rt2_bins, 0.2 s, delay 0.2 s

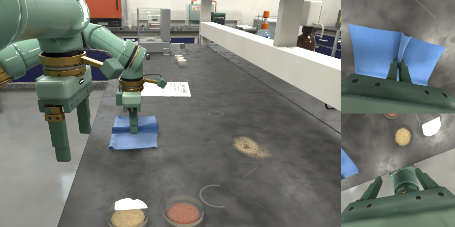R 442 -73 135, 0 0 -100, -17 -99 0, 90. L 538 219 14, 0 0 -100, -4 -100 0, 8. Camera 558 -521 363, 11 92 -38, 99 -11 1

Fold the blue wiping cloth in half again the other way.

0 128 128 128 128 128 128 45 128 128 142 128 128 128 240
